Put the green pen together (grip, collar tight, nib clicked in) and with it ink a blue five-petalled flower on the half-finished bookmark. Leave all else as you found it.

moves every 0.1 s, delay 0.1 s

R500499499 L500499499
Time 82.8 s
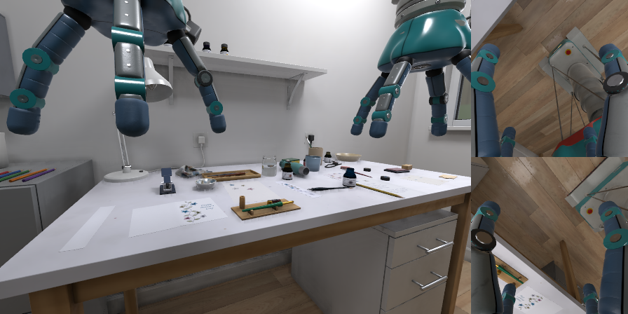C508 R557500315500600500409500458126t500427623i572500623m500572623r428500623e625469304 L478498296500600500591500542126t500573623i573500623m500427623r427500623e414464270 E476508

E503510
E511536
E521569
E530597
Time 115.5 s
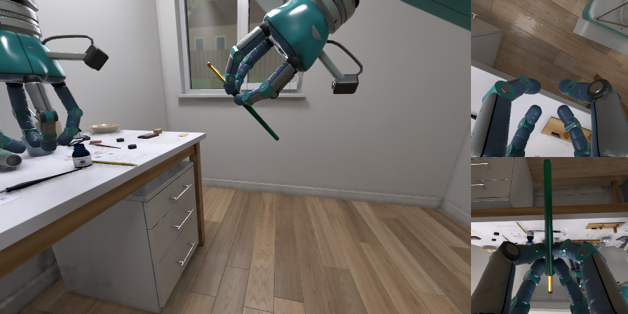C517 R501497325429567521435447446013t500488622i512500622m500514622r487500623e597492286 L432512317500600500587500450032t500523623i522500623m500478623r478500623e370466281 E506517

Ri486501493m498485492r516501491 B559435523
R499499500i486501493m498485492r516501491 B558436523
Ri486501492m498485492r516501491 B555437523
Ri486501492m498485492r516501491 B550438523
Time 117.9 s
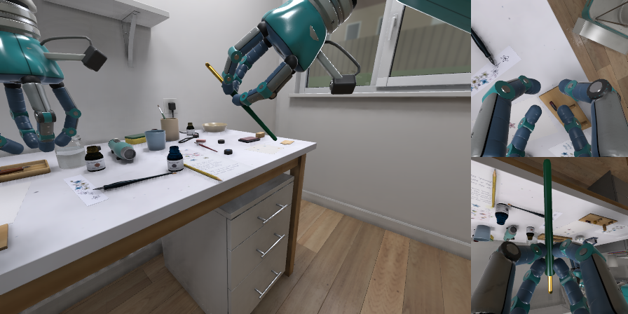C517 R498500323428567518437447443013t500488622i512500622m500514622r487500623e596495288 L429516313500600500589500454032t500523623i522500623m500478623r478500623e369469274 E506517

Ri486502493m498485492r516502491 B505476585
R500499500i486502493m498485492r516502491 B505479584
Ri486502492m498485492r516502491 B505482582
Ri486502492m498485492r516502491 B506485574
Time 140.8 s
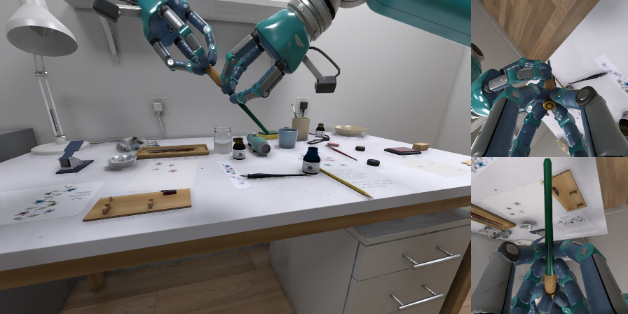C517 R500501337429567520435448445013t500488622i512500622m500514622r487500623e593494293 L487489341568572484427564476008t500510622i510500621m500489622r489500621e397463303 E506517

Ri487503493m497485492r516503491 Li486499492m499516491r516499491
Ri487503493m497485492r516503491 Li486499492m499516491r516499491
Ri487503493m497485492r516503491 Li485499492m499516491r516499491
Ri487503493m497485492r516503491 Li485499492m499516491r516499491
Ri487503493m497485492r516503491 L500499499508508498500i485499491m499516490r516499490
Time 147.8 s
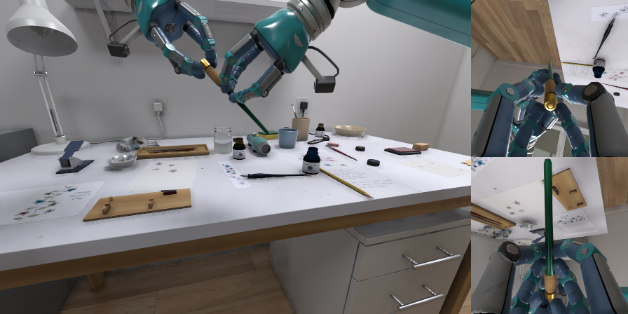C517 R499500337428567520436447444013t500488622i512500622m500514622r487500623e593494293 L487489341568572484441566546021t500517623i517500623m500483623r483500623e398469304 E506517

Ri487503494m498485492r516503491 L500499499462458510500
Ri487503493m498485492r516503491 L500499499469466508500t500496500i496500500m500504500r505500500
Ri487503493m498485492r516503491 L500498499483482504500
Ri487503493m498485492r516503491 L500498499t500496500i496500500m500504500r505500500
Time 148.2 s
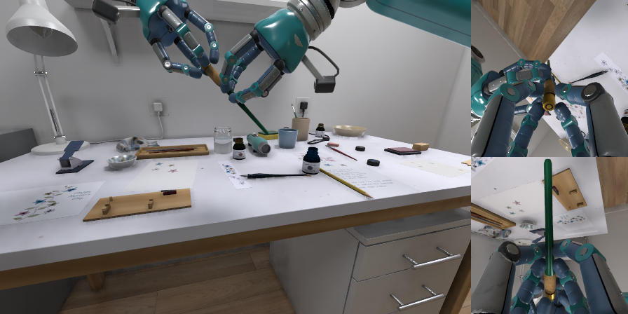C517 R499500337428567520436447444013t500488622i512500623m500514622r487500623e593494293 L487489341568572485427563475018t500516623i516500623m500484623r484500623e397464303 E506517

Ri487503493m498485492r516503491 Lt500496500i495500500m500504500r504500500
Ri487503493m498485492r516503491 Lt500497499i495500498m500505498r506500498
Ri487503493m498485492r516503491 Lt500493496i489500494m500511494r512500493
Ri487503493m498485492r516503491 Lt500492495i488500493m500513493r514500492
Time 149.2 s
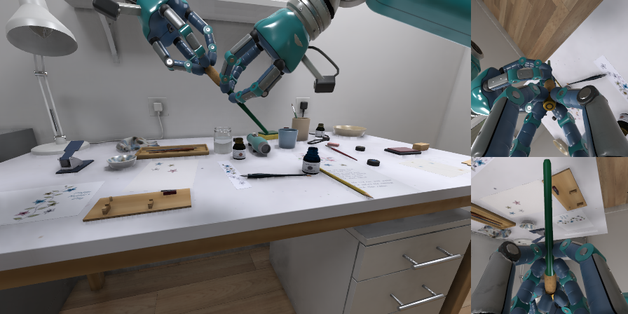C517 R499500337428567520436448444013t500488622i512500622m500514622r487500623e593494293 L487489341568572484427563474009t500511622i511500622m500489622r489500622e397463303 E506517

Ri487503493m498485492r516503491 L499498499507508499500
Ri487503493m498485492r516503491 L499498499522524495500
Ri487503493m498485492r517503490 L500498499534537491500
Ri487503493m498485492r517503490 L500498499539541490500t500493496i489500494m500512494r512500493
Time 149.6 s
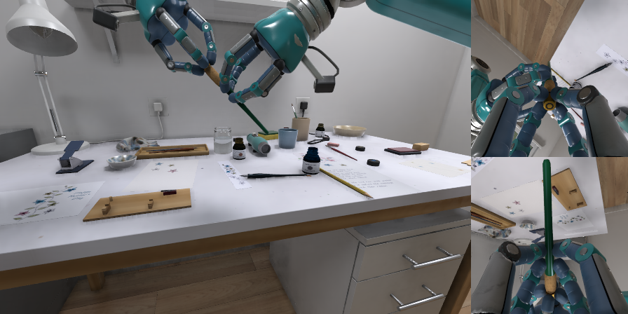C517 R499500337428567520436448444013t500488622i512500622m500514622r487500623e593494293 L487489341567572484427569505009t500511622i511500622m500489622r489500622e397465304 E506517

Ri487503493m498485492r516503491 L500498499539541490500t500491495i487500492m500513492r514500491
Ri487503493m498485492r516503491 L500498499539541490500t500490494i485500491m500515491r516500490
Ri487503493m498485492r516503491 L499498499539542490500i484500490m500516490
Ri487503493m498485492r516503491 L499498499539542490500t500490494r516500490
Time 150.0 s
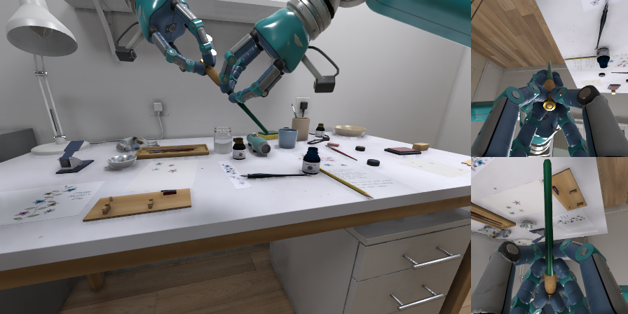C517 R499500337428567520436448444013t500488622i512500622m500514622r487500623e593494293 L487489341568572485463551578008t500511622i511500622m500490622r490500622e398470305 E506517

Ri487503493m498485492r516503491 L500498499539541490500
R501499499i487503493m498485492r516503491 L500498499539541490500
Ri487503493m498485492r516503491 L499498499540542490500
Ri487503493m498485492r516503491 L499498499540542490500
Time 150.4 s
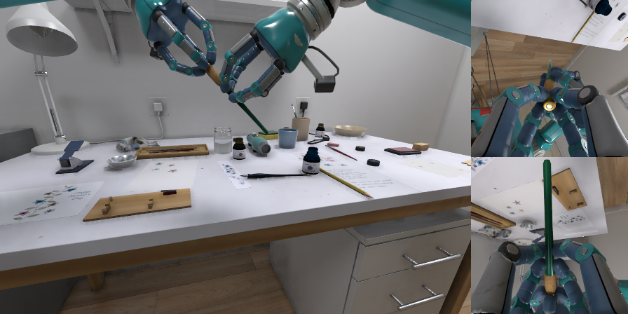C517 R499500337428567520436448444013t500488622i512500622m500514622r487500623e593494293 L487489341568572485524498597008t500511621i511500622m500490622r489500622e399476305 E506517

Ri487503493m498485492r516503491 L499498499539541490500
Ri487503493m498485492r516503491 L500498499539541491500
Ri487503493m498485492r517503490 L500498499539542491500
Ri487503493m498485492r516503491 L499498499539542490500
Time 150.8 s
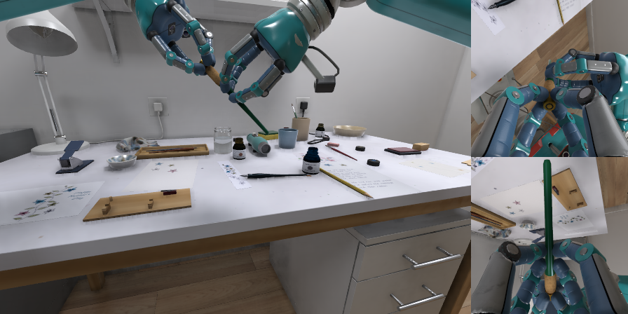C517 R499500337428567520436448444013t500488622i512500622m500514622r487500623e593494293 L487489341568572485568446549008t500511621i511500622m500490622r490500622e401480306 E506517

Ri487503493m498485492r516503491 L499498500539542490500
Ri487503493m498485492r516503491 L499497500539541490500
Ri487503493m498484492r516503491 L500497499539541490500
Ri487503493m498484491r516503491 L499498499539542490500
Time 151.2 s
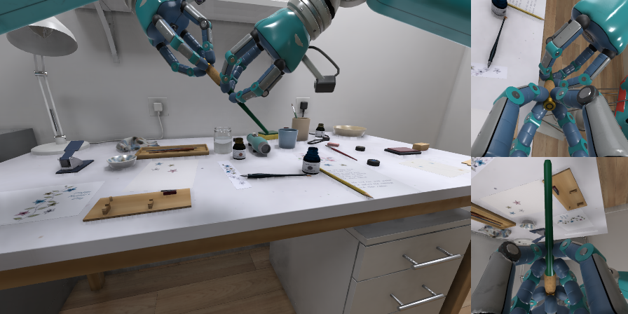C517 R499500337428567520436447444013t500488622i512500622m500514622r487500623e593494293 L487489341568571484565431468008t500511621i511500622m500490622r489500622e403484307 E506517

Ri487503493m498485492r516503491 L499498499540542490500
Ri487503493m498484492r516503491 L499498499539541490500
Ri487503493m498484492r516503491 L499497499539541491500
Ri487503493m498485492r517503491 L500497499539542491500
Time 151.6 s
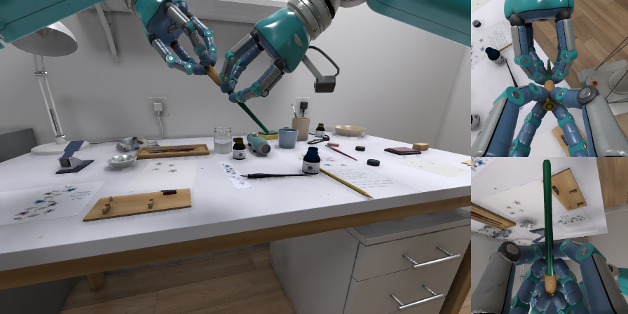C517 R499500337428567520436447444013t500488622i512500622m500514623r487500623e593494293 L487490341568571484516464408008t500511621i511500622m500490622r490500622e405488307 E506517

Ri487503493m498484491r517503491 L500497499539542490500
Ri487503493m498484491r516503491 L499498500539542490500
Ri487503493m498484492r516503491 L499498499532534492500
Rt499508496i487503493m498484491r516503491 L499497499517518496500
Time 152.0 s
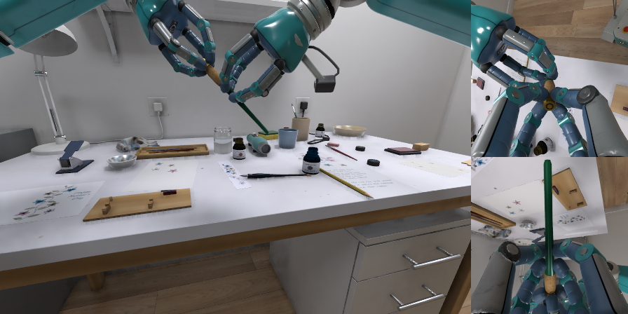C517 R499500337428567520436447444013t500488622i512500622m500514623r487500623e593494293 L487490341568572483457520412008t500511621i511500622m500490622r489500622e407490308 E506517

Ri487503493m498484492r516503491
Ri487503493m498484491r516503491 L499498499501500500500
Ri487503493m498484491r516503491
Ri487503493m498484491r516503491
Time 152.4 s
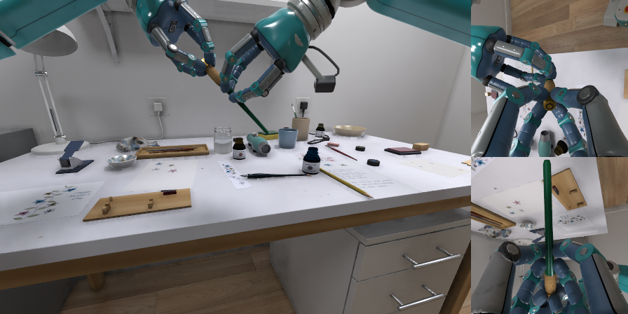C517 R499500337428567520436447444013t500488622i512500622m500514623r487500623e593494293 L487490341568572484449529419008t500511621i511500622m500490622r489500622e408491308 E506517

Ri487503493m498485492r516503491 Lt500494497i491500495m500509495r509500495
Ri487503493m498485492r516503491 Lt500499500i499500500m500501500r501500500
Ri487503493m498484491r516503491 Lt500501500i501500500m500499500r499500500
Ri487503493m498484491r516503491 Lt500503500i503500500m500498500r498500500
Ri487503493m498485491r516503491 Lm500498499r498500499
Ri487503493m498485491r516503491
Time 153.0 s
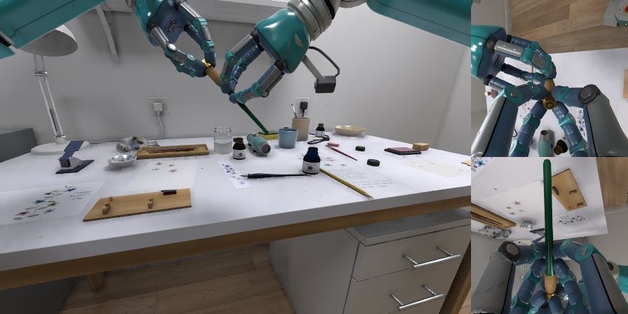C517 R499501337428567520436448444013t500488622i512500622m500514622r487500623e593494293 L487489341568572484450529419013t500513622i513500622m500487622r487500623e408491308 E506517

Ri487503493m498485492r516503491 L500498499
Ri487503493m498485492r516503491
Ri487503493m498485492r516503491 L500499499493492502500t500501500i501500500m500498500r498500500
Ri487503493m498485492r516503491 L500499499478476506500i502500501m500498501r498500501
Ri487503493m498485492r516503491 L500498499466464509500t500502501i503500501m500497501r497500501
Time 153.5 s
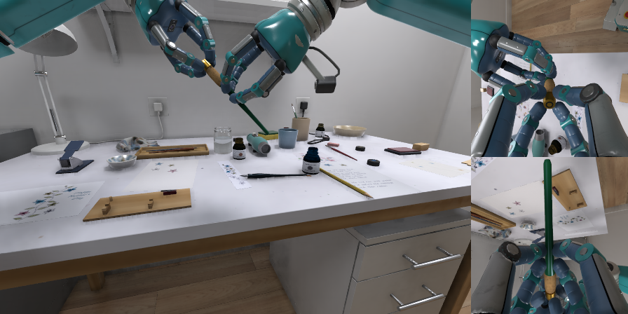C517 R499501337428567520436448444013t500488622i512500622m500514622r487500623e593494293 L487489341567572484457521412016t500515622i514500622m500485622r485500622e407490308 E506517

Ri487503493m498485492r516503491 L500498499461459509500t500502501
Ri487503493m498485492r516503491 L500499499461458509500t500502501m500498501
Ri487503493m498485492r516503491 L500499499461459510500
Ri487503493m498485492r516503491 L500498499461459510500t500501500i501500500
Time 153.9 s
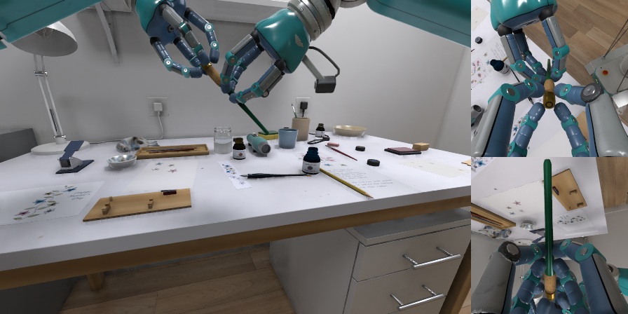C517 R499500337428567520436448444013t500488622i512500622m500514622r487500623e593494293 L487489341568572484516464408020t500517623i517500623m500483623r483500623e406488307 E506517

Ri487503493m498485492r516503491 L500498499461458510500
Ri487503493m498485492r516503491 L500499499462458510500t500501500
Ri487503493m498485492r516503491 L500499498461459510500
Ri487503493m498485492r516503491 L500498498461459510500
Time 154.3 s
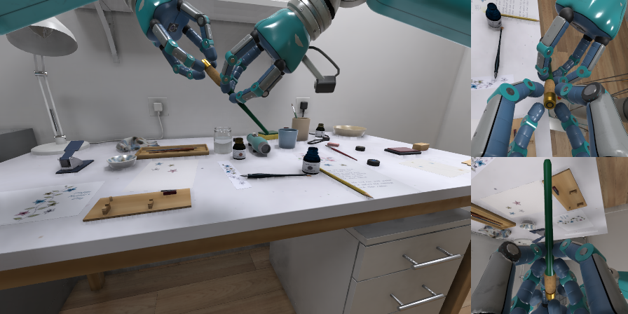C517 R499500337428567520436448444013t500488622i512500622m500514622r487500623e593494293 L487489341567572484565432466021t500517623i517500623m500483623r483500623e404484307 E506517

Ri487503493m498485492r516503491 L499499499461458510500
Ri487503493m498485492r516503491 L500499499461458510500
Ri487503493m498485492r516503491 L500498499461458510500
Ri487503493m498485492r516503491 L500498499461458510500
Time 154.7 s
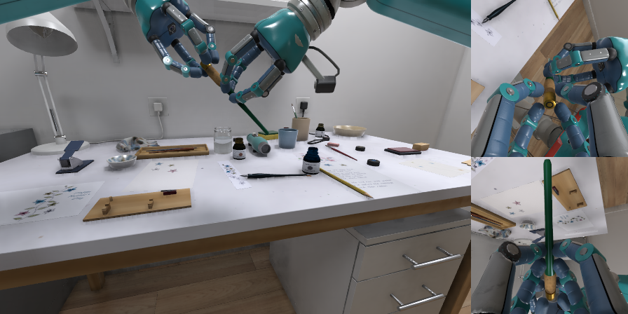C517 R499500337428567520436447444013t500488622i512500622m500514622r487500623e593494293 L487489341568572483569446548022t500518623i517500623m500483623r483500623e402481306 E506517

Ri487503493m498485492r516503491 L500499499461459510500
Ri487503493m498485492r516503491 L500499499462459510500
Ri487503493m498485492r516503491 L500499499461458511500
Ri487503493m498485492r516503491 L500498499461458510500
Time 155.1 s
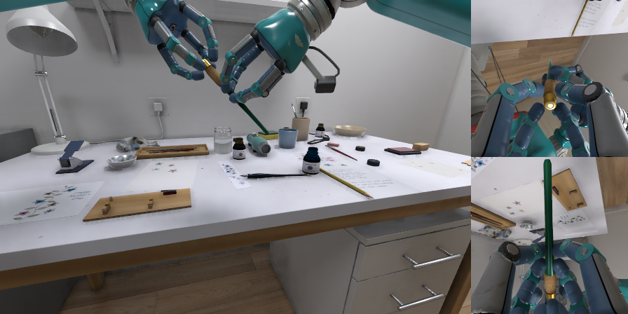C517 R499500337428567520436447444013t500488622i512500622m500514622r487500623e593494293 L487489341568572484525498597022t500518623i517500623m500483623r483500623e400477306 E506517

Ri487503493m498485492r516503491 L499498499461459510500
Ri487503493m498485492r516503491 L500498499461459510500
Ri487503493m498485492r516503491 L500499499461458511500
Ri487503493m498485492r516503491 L500499499462458510500
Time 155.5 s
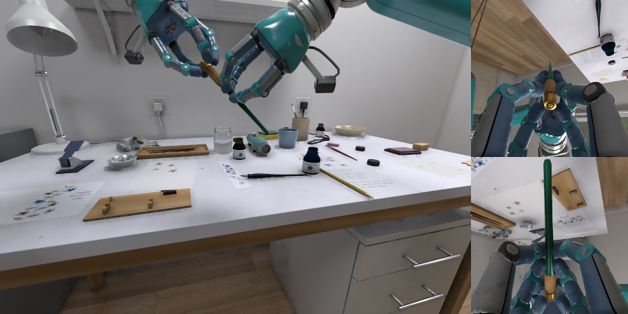C517 R499500337428567520436447444013t500488622i512500622m500514622r487500623e593494293 L487489341568572484464552578022t500518623i517500623m500483623r483500623e398472305 E506517

Ri487503493m498485492r516503491 L500499499462459510500
Ri487503493m498485492r516503491 L500498499461459510500
Ri487503493m498485492r516503491 L500498499461458510500
Ri487503493m498485492r516503491 L499499499468466508500t500496500i496500500m500505500r504500500
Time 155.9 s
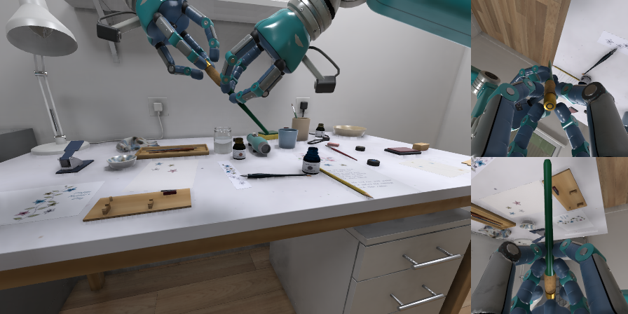C517 R499500337428567520436447444013t500488622i512500622m500514622r487500623e593494293 L487489341568572484428569505022t500518623i517500623m500483623r483500623e397466304 E506517

Ri487503493m498485492r516503491 L499499499483482504500
Ri487503493m498485492r516503491 Lt500495500i496500500m500505500r504500500
Ri487503493m498485492r516503491 Lt500496500i495500500m500504500r504500500
Ri487503493m498485492r516503491 Lt500497499i495500498m500505498r504500498
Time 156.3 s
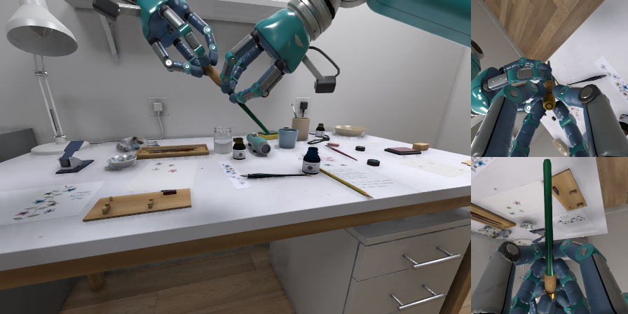C517 R499500337428567520436447444013t500488622i512500622m500514622r487500623e593494293 L487489341568572484427563473013t500513623i514500623m500487623r486500623e397463303 E506517

Ri487503493m498485492r516503491 Lt500494497i490500495m500511494r511500495
Ri487503493m498485492r516503491 Lt500490494i485500491m500517490r516500491
Ri487503493m498485492r516503491 L500498499i486500492
Ri487503493m498485492r516503491 L500498499m500515491
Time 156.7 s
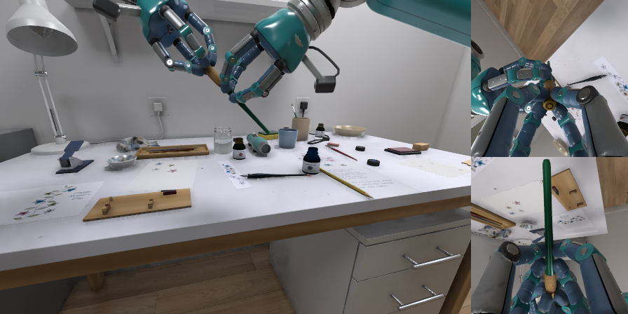C517 R499500337428567520436448444013t500488622i512500622m500514622r487500623e593494293 L487489341568572484427563473008t500511622i511500622m500489622r489500622e397463303 E506517

Ri487503493m498485492r516503491
Ri487503493m498485492r516503491 Li486500492m500515491r515500491
Ri487503493m498485492r516503491
Ri487503493m498485492r516503491 Lt500491494i486500491m500516490
Ri487503493m498485492r516503491 L500498499507508499500t500490494i485500491r516500490
Ri487503493m498485492r516503491 L500498499523524495500
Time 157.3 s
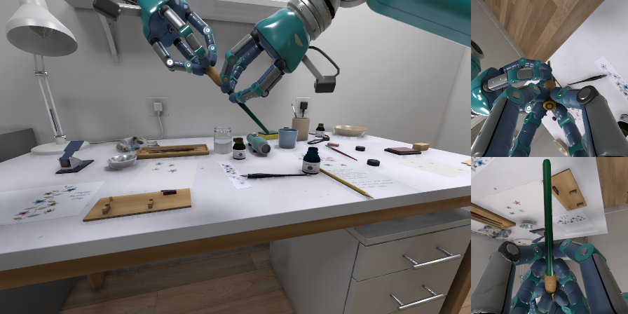C517 R499500337428567520436448444013t500488622i512500622m500514622r487500623e593494293 L487489341568572484427563475008t500511622i510500622m500489622r489500622e397463303 E506517

Ri487503493m498485492r515503491 L499498499534536491500
Ri487503493m498485492r515503491 L499498499538541490500
Ri487504493m498485492r516503491 L500498499539541490500
Ri487504493m498485492r516503491 L500498499539541490500
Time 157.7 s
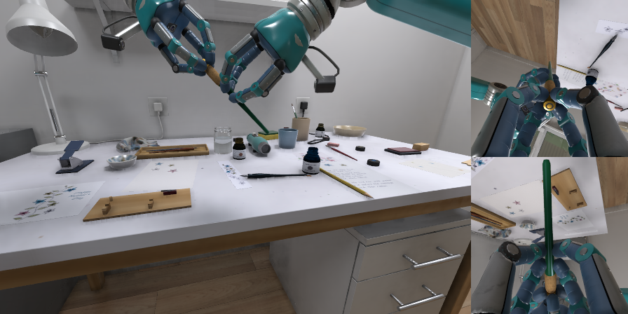C517 R499500337428567520436448444013t500488622i512500622m500514622r487500623e593494293 L487489341567572484440566545008t500511622i510500622m500489622r489500622e398467304 E506517

Ri487504493m498485492r515504492 L499498499539542490500
Ri487504493m498485492r516504491 L499498499539542490500
Ri487504493m498485492r516504492 L500498499539542490500
Ri487504493m498485492r516504491 L500498499539541489500
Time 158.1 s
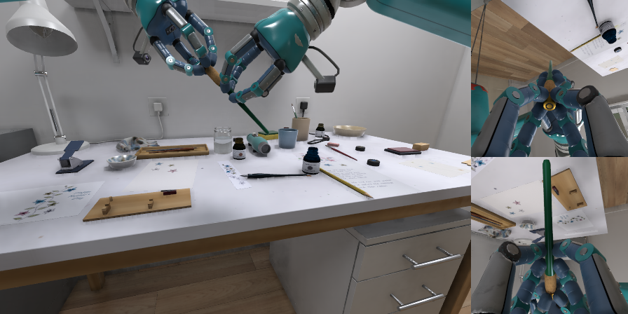C517 R499500337428567520436448444013t500488622i512500622m500514622r487500623e593494293 L487489341568572484493528596008t500511622i510500622m500489622r489500622e399473305 E506517

Ri487504493m498485492r516504491 L499498499539541489500
Ri487504493m498485492r516504491 L499498499540541490500
Ri487504493m498485492r516504491 L500498499540542490500
Ri487504493m498485492r516504491 L500498499539542490500
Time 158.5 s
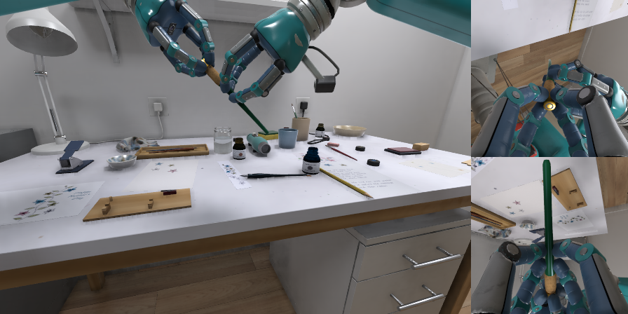C517 R499500337428567520436448444013t500488622i512500622m500514622r487500623e593494293 L487489341568571484551469580008t500511622i510500622m500489622r489500622e400478306 E506517

Ri487504493m498485492r516504491 L499498500539541490500
Ri487504493m498485492r516504491 L499498499539541490500
Ri487504493m498485492r516504492 L500498499539541490500
Ri487504493m498485492r516504491 L500498499539542490500
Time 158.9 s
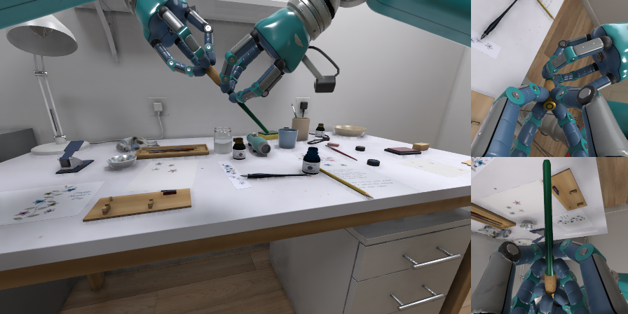C517 R499500337428567520436448444013t500488622i512500622m500514622r487500623e593494293 L487489341568571484573432510008t500511622i510500622m500489622r489500622e402483307 E506517

Ri487504493m498485492r516504491 L499498499539542490500
Ri487504493m498485492r516504492 L499498499540541490500
Ri487504493m498485492r516504491 L500497499540541490500
Ri487504493m498485492r516504492 L500498499539542490500
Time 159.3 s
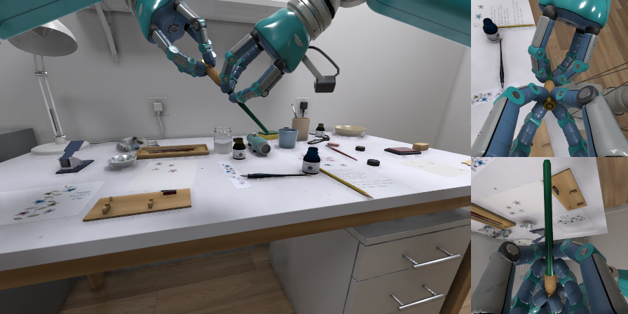C517 R499500337428567520436448444013t500488622i512500622m500514622r487500623e593494293 L487490341568571484545442432008t500511622i510500622m500489622r489500622e404486307 E506517

Ri487504493m498485492r516504491 L499498500539542490500
Ri487504493m498484492r515504492 L499498499539541490500
Ri487504493m498484491r516504491 L499497499539541490500
Ri487504493m498484491r516504491 L500497499539541490500
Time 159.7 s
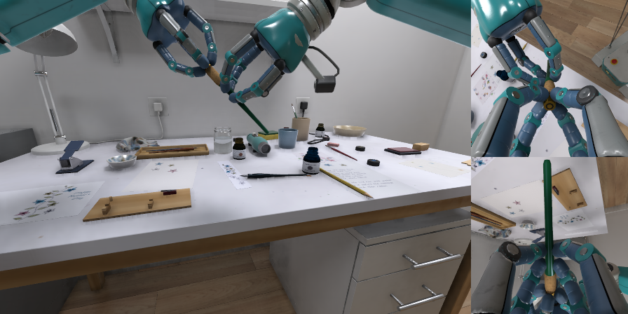C517 R499500337428567520436447444013t500488622i512500622m500514622r487500623e593494293 L487490341568572483485491401008t500511622i510500622m500489622r489500622e406489307 E506517

Ri487504493m498484491r516504491 L500498499532534492500
Ri487504492m498484491r515504491 L499498499517518496500
Ri487504493m498485492r515504492
Ri487504493m498485492r515504492
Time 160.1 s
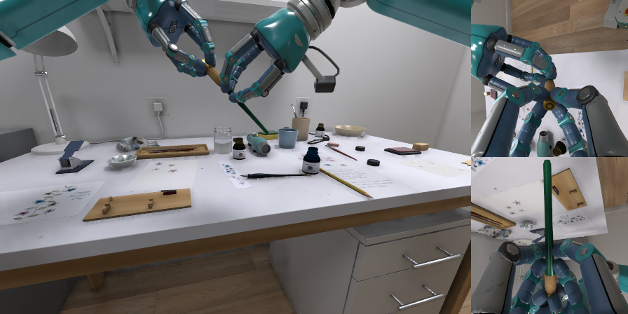C517 R499500337428567520436447444013t500488622i512500622m500514622r487500623e593494293 L487490341568572483450528418008t500511622i510500622m500489622r489500622e408491308 E506517

Ri487504493m498484491r515504491
Rt500511494i483504491m498480488r520504489 Lt500495497i492501495m500509495r509501495
Rt499511493i483504490m498479487r520504488 Lt500499500i499500500m500501500r501500500
Ri482504489m498479487r520504487 Lt500501500i501500500m500499500r499500500
Ri482504489m498479487r520504487 Lt500503500i502500500m500498500r498500500
Ri482504490m498480489r519504489 Li503500499m500498499r497500499
Ri482504490m498481489r519504489
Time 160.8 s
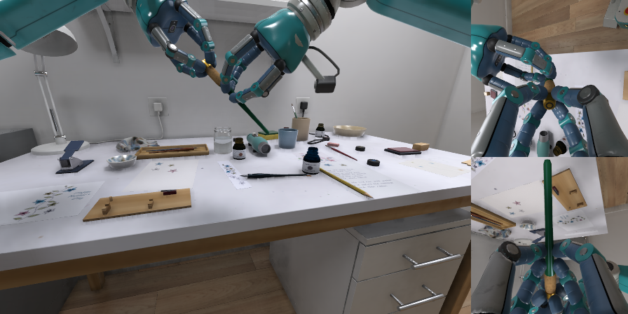C517 R499500337428567520436448444012t500488621i512500622m500513622r488500622e593494293 L487489341568572483450528418012t500513622i512500622m500487623r487500623e408491308 E506517

Ri482504490m498481489r519504489
Ri482504490m498481489r519504489 Lm500499500
Ri482504490m498481489r519504489 L500499499493492502500t500502501i502500501m500497501r498500501
Ri482504489m498480488r519504488 L500499499478476506500t500503501
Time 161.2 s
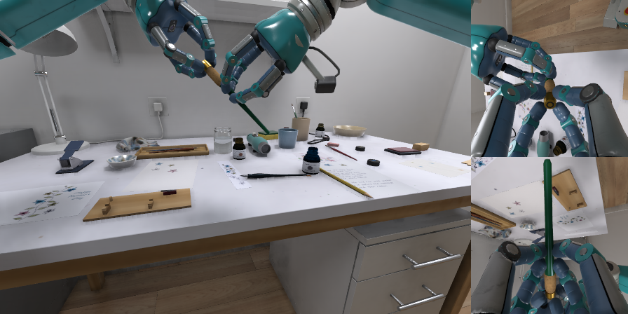C517 R499501337428567520436448444012t500488621i512500622m500513622r488500623e593494293 L487489341568572483450528418015t500514622i515500621m500486622r485500622e408491308 E506517

Ri482504489m498480488r519504488 L500498499465463509500i502500501m500497501r498500501
Ri482504489m498481488r519504488 L500498499460458510500i502500501
Ri482504490m498481489r519504489 L500499499460457511500
Ri482504490m498481489r519504489 L500499499460457511500r499500501
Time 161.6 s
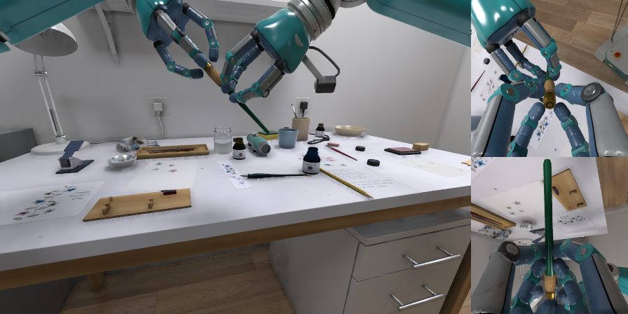C517 R499500337428567520436448444012t500488621i512500622m500513622r488500623e593494293 L487489341567572483493483402020t500517623i516500622m500483623r483500623e406489308 E506517

Ri482504489m498481489r519504489 L500498499460457510500t500501500
Ri482504489m498481489r519504489 L500499499460457510500
Ri482504489m498481489r519504489 L500499499460457511500
Ri482504489m498481488r519504488 L500498498460458511500
